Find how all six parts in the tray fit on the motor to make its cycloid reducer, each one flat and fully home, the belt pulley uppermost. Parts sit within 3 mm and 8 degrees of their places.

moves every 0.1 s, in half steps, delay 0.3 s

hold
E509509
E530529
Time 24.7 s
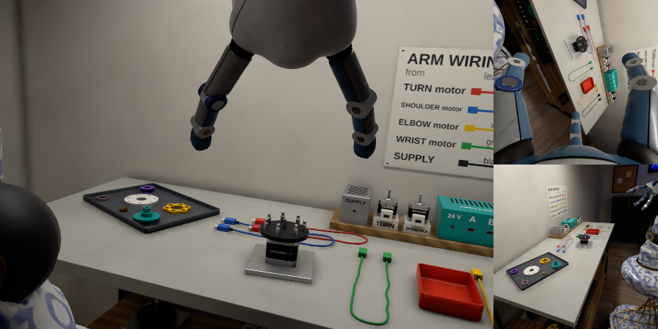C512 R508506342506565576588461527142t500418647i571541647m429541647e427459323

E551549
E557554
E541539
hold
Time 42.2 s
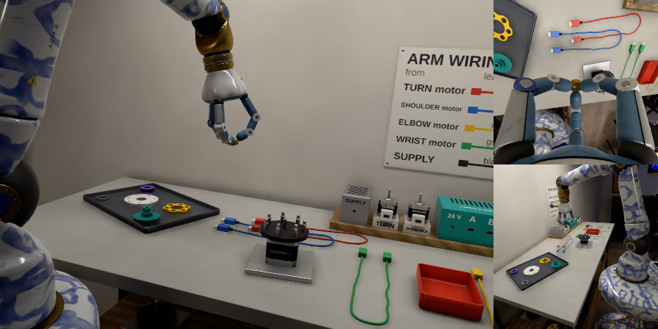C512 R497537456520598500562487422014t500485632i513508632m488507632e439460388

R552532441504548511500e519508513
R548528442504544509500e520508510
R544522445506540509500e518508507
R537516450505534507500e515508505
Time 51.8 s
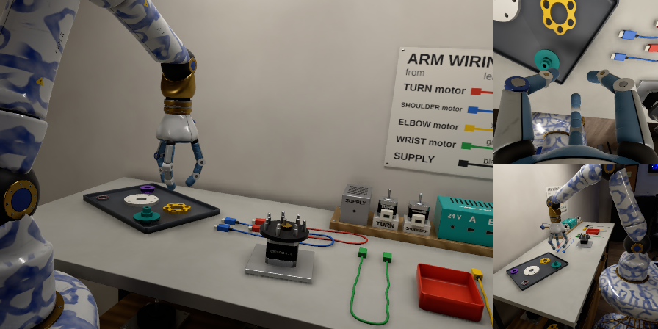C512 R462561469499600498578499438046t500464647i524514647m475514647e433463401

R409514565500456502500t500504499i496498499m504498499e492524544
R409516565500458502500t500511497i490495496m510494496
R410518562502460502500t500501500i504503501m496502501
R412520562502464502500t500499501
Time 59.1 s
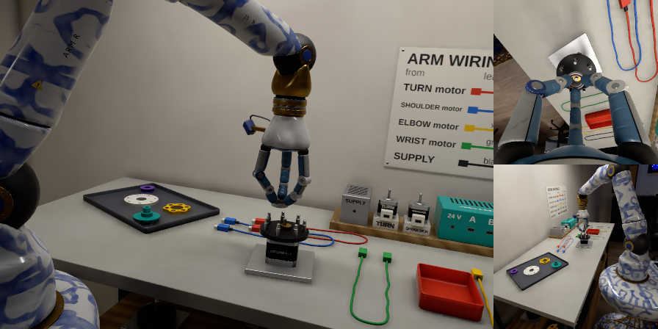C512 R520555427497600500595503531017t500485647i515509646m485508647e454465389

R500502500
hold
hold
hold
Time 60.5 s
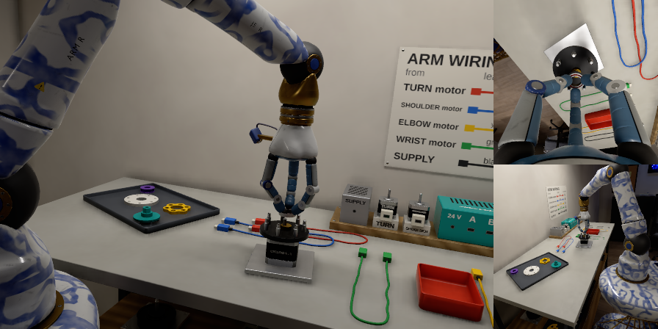C512 R522559425498600499595502531017t500485647i515509646m485508647e456466390

R500512500
R502508500
R502506500
R500504500
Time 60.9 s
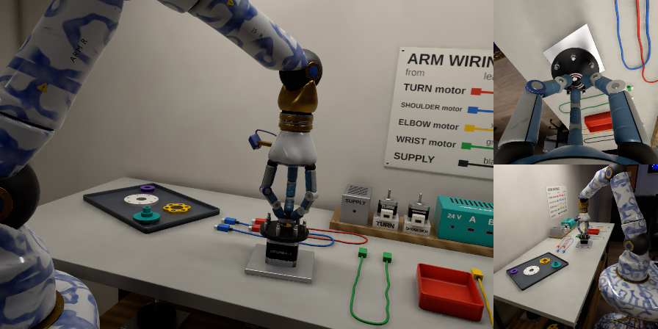C512 R522562426498600499595503532017t500485647i515509646m485508647e456467390

R498504500
R496502501
R496500501
R500500500
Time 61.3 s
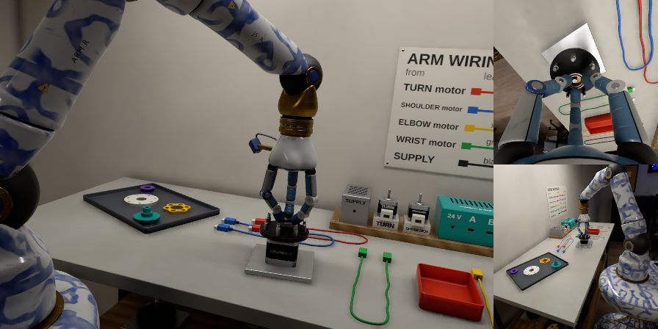C512 R522563426498600499595503531017t500485647i515509646m485508647e457467391

R504500499
R502500500
R496500499
R496502499
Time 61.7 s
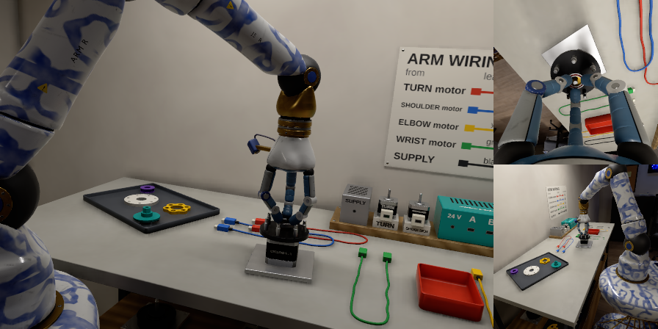C512 R522564426498600499595503532017t500485647i515509646m485508647e457467391

R500502500
hold
R502502500
hold
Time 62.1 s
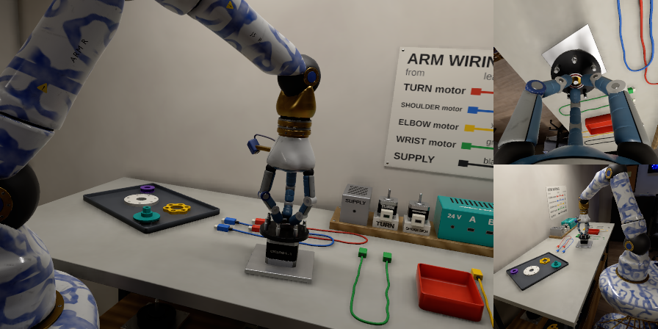C512 R522564426498600499595502531017t500485647i515509646m485508647e457467391

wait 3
R502500502
R504498501498500500500
hold
R500502500
R498502500
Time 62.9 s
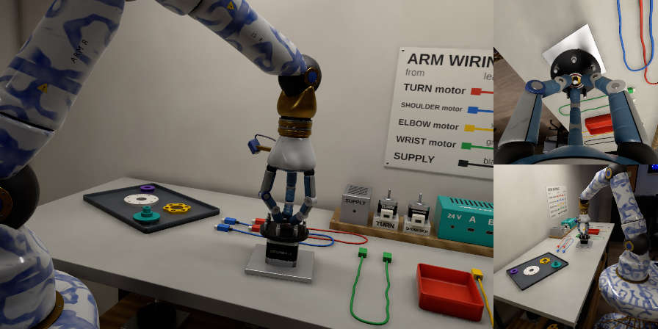C512 R522564426498600499595503531017t500485647i515509646m485508646e457467391

R496502501
R500502498
R504500497
R500500500
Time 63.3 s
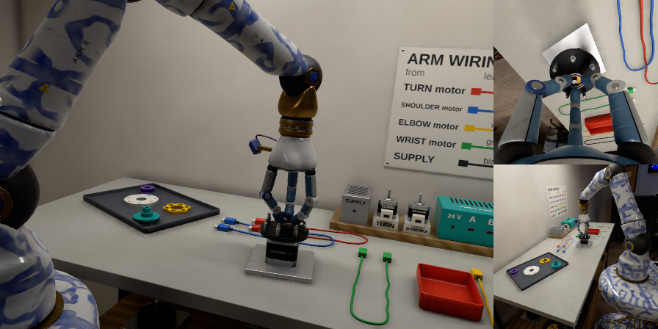C512 R522564426497600498595503531017t500485647i515509646m485508647e457467391

R496500503
hold
R500500500
hold
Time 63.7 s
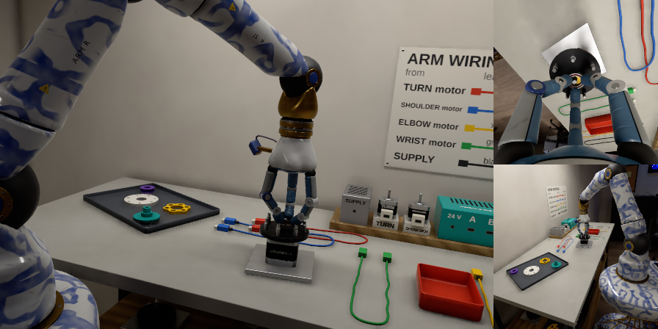C512 R522564426497600498595503531017t500485647i515509646m485508647e457467391

hold
R500502500
R500504500
R500506500
R500506500
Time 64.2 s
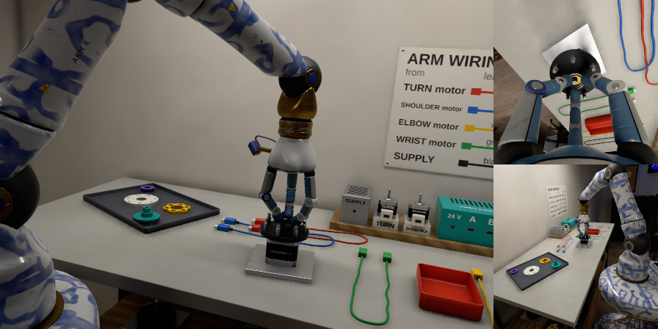C512 R522564426498600498595503532017t500485647i515509646m485508647e457467391

R500504500
R500504500
hold
hold
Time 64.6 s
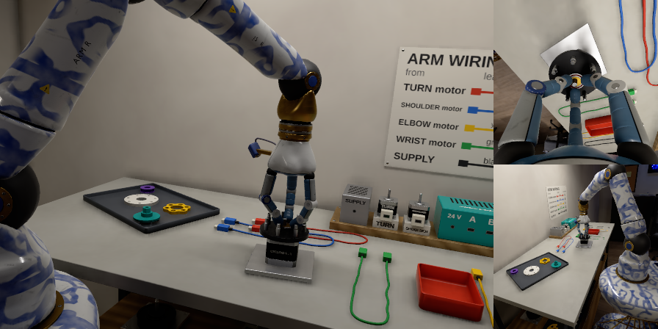C512 R522566426497600498595503531017t500485647i515509646m485508647e458467391

R500500500t500504498i494496497m508497497
Rt500500499i498498499m503499498
R500498500t500495500i502500500m498502500
Rt500494500i504501500m497503500
Rt500494501i504502501m496503501
Rm497502500
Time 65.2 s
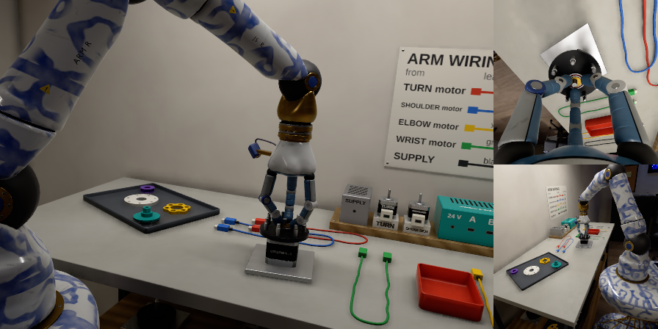C512 R522566426497600498595503531018t500484646i515509646m485508646e458468392

Rt500499500
hold
Rt500498500i502501500m498501500
R500492500t500497500i502502500m498502500
R498484500
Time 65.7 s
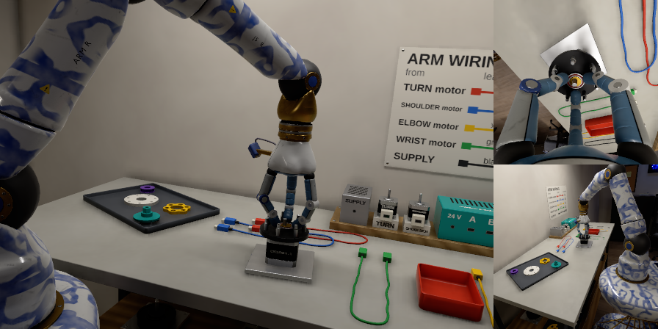C512 R522566426497600498595503531027t500479647i519511647m481511646e458468391

R490474510
R476470525m499500500
R456476547
R438488567
R422496582
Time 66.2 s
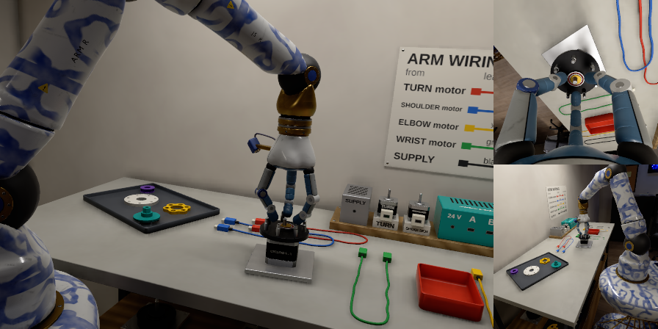C512 R521562427498600498595503531032t500476647i521512647m479512646e456467391

R412502592
R410508595
R408514595502502500500
R408516595
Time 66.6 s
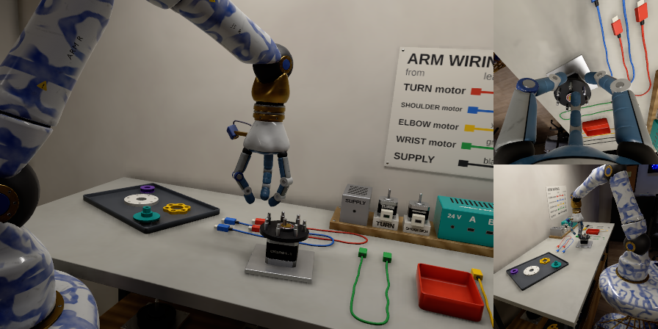C512 R509559441498600498595503531033t500476647i521512647m479512646e450465394

R410518595
R411522597
R414526592
R420528583
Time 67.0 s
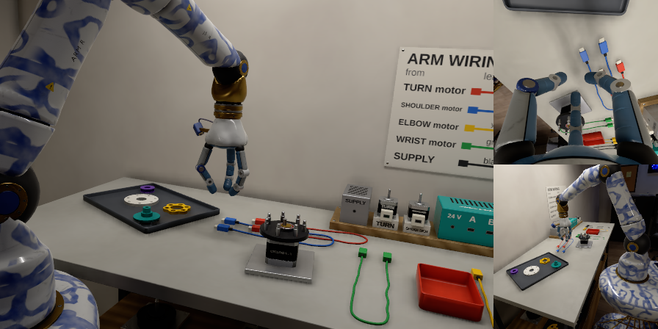C512 R489562462499600497595502530033t500476647i521513647m479512646e446466402

R429530575502502500500e493528546
R443530562
R456532547
R474530525
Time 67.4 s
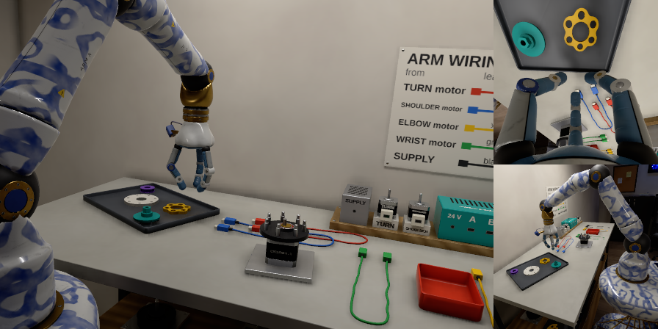C512 R471567482499600497595502530033t500476647i521513647m479512646e442472414

R490528510
R498520502
R500510500
hold
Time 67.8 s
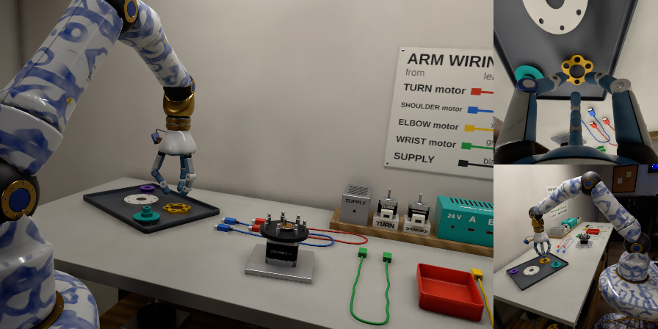C512 R461574492500600497596501530033t500476647i521513647m479512646e441477422

R502500500
hold
hold
hold
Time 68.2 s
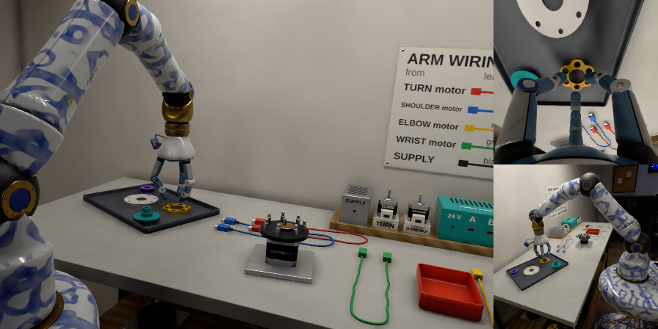C512 R461577493500600497596501530033t500476647i521513647m479512646e441478423

R502504500
R504512499
R504518499
R504520499
R502516500
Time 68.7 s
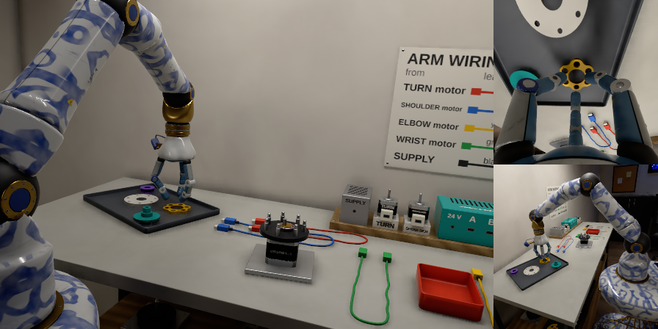C512 R461578493500600497595501530033t500476647i521513647m479512646e442478423

R502512500
R500510500
R500508500
R500504498
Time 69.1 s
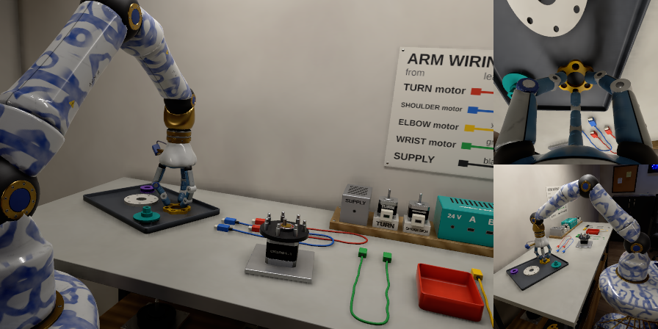C512 R462582493500600497596501530033t500476647i521513647m479512646e442479424

R500504498i501500500
R500504500
hold
hold
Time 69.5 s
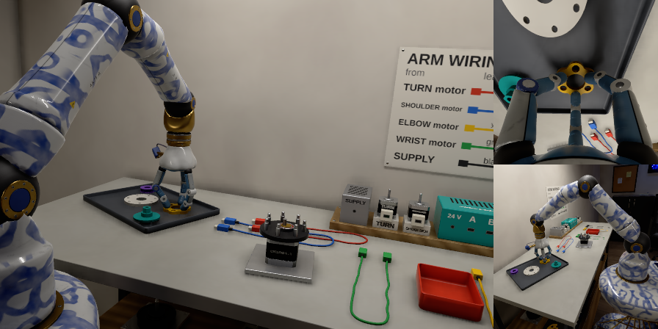C512 R462583492500600498595501530032t500476647i520512647m479512646e443480424

R500502500m501500500
R500500500t500503499i496497499m504498499
Rt500506498i493496497m507496497
hold
Ri493496497
Rt500504499i492496497m508497497
hold
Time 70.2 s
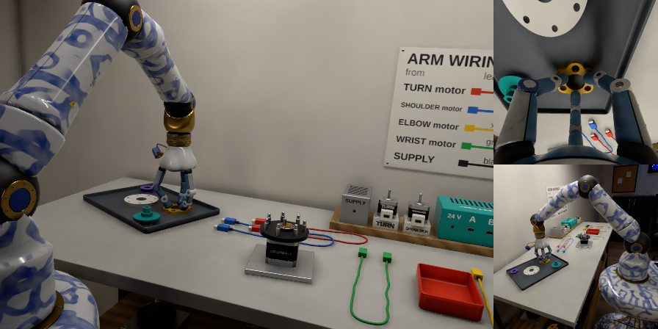C512 R462583492500600498596501530028t500479645i520511646m480511646e443480425

hold
R500494500
R500486500
R502472498
R505458495
R521446480
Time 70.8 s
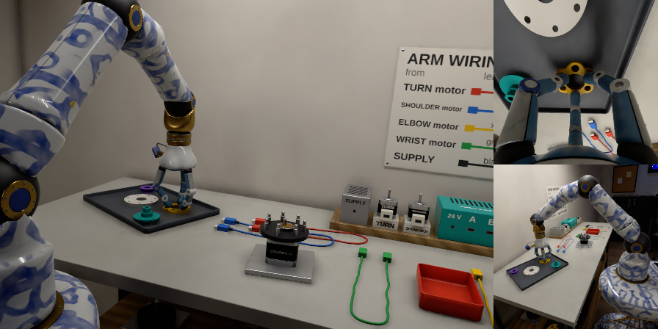C512 R462582492499600497595501530028t500480646i520511646m480511646e443480424

R537440462
R556440440
R569446425
R575456416
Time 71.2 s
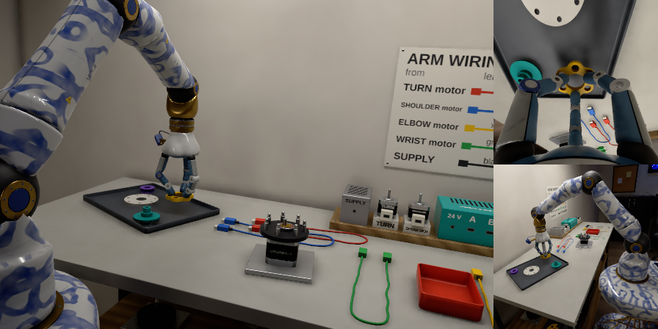C512 R465573489500600498596501530028t500480646i520511646m480511646e442476420

R579464413
R583470413
R584474410
R582480411
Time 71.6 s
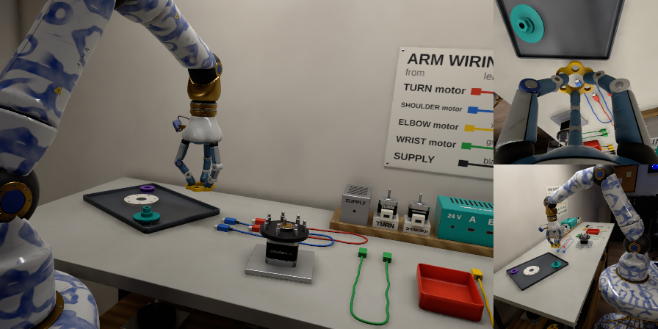C512 R480562473499600499595501530028t500480646i520511646m480511646e444468408

R584484408498498500500
R582488411
R583490413
R575496422
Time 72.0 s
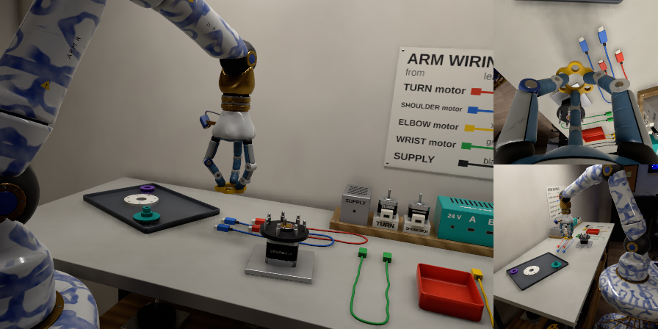C512 R498556453498600499595502530028t500480646i520511646m480511646e446465397

R564500431
R552504443
R542508455
R525514473e517506491
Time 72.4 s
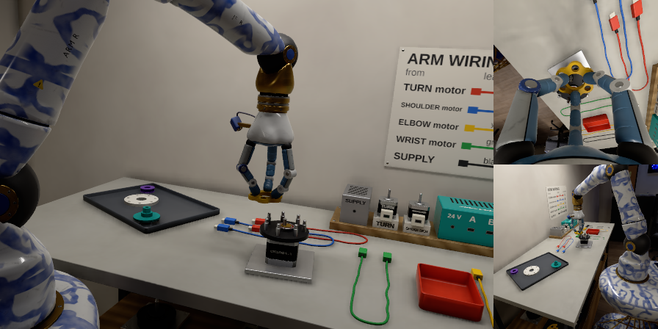C512 R514555435498600499595503531028t500480646i520511646m480511646e450464392

R511518486
R503514495
R500508500
hold
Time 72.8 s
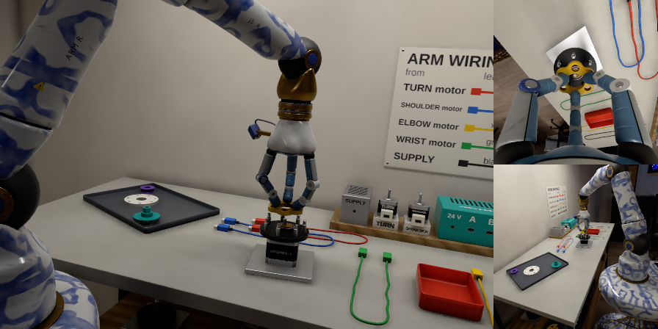C512 R522557426498600499595503531028t500480646i520511646m480511646e454466390

hold
hold
hold
hold
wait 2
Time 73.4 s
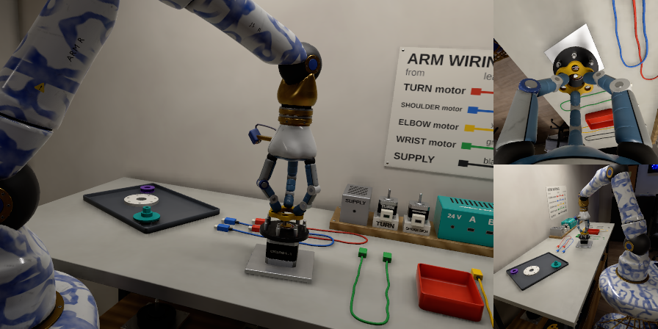C512 R522559426498600498595502531028t500480646i520511646m480511646e455466390

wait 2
R500506502
R502510502500500502500
R502512502
R502512500500500502500
R500510500500500502500
R500508500
R500506500
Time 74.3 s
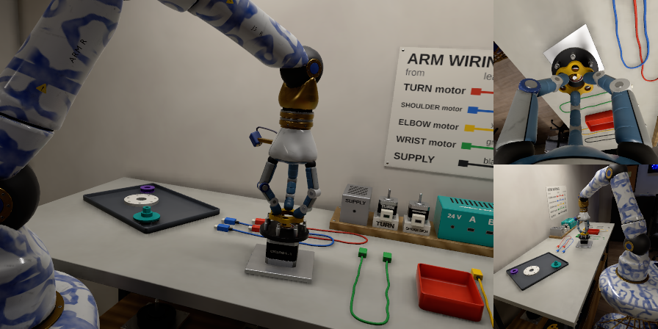C512 R522561426497600499595503531028t500480646i520511646m480511646e456467390

R500506500
R498506500
R498506500
R498506500
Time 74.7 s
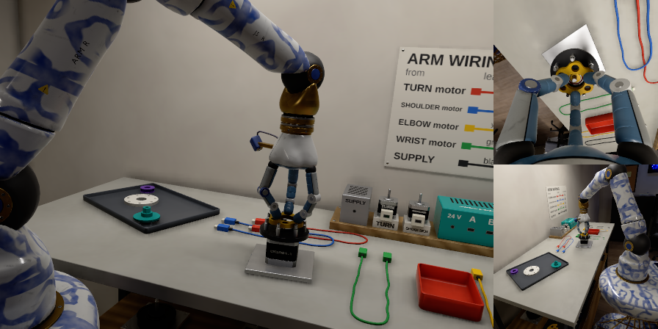C512 R522563426496600499595504531028t500480646i520511646m480511646e457467391

R500506502
R502502500
R502500498
R498500498
